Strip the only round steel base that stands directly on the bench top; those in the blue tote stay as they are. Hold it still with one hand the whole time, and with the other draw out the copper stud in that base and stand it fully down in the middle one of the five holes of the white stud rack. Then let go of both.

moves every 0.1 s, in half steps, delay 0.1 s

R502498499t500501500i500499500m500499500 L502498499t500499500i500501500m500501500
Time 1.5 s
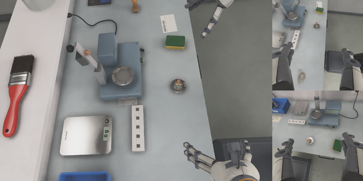C562 R539644393433573484480503598126t500425646i512574647m488574647e596610387 L536647281495573568600501507126t500575645i512426647m488426647e563610240

R501506496500496500500t500509500i500491500m500491500 L503502511499500502500t500491500i500509500m500509500
R500522494499492502500t500512500i500488500m500488500 L501510532501498504500t500488500i500512500m500512500
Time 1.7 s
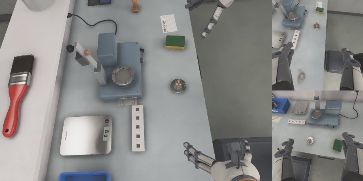C562 R539645393434573483479503598126t500428646i512571647m488571647e596611387 L536647281494573568600501507126t500573646i512429647m488429647e563610240

R499542489501484504500t500511500i500489500m500489500 L501520559502494509500t500489500i500511500m500511500
R498560485500476506500t500502501i500499500m500499500 L503528580500492513500t500491500i500511500m500511500
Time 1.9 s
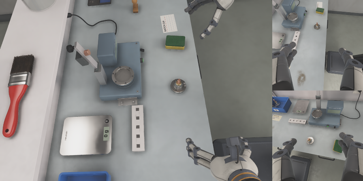C562 R538649392434572480474503597109t500436646i512562647m488562647e596614387 L536649287491572568600504509110t500564646i512437647m488437647e565612244

R497568482500472506500t500510502i500493502m500493502 L505534595500492515500t500493500i500511500m500511500
R495572482500472506500t500499499i500498499m500498499 L506538600501490517500t500494500i500511500m500511500
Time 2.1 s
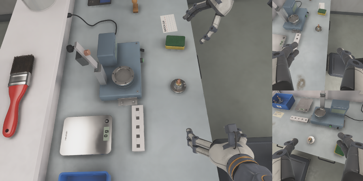C562 R538658390434570472463502593103t500440647i512560648m488560648e595621389 L536653299485572568599510512096t500558646i512445647m488445647e568615252

R496572480501472504500t500500498 L506538598501490517500t500494500i500511500m500511500
R496574480501472504500t500498499i500502499m500502499 L507538596502490515500t500494500i500511500m500511500
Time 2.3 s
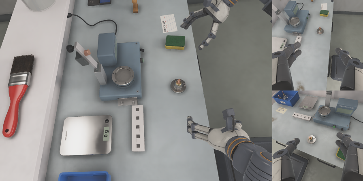C562 R537664388436569467456501590103t500439646i512558647m488558647e594627390 L536657307480571567598514515089t500556646i512450647m488450647e572620260

R494572479500472506500t500513501i500492501m500492501 L504540597502490515500t500493500i500511500m500511500
R494572479502472507500t500501500i500501500m500501500 L504544597502490515500t500492500i500512500m500512500
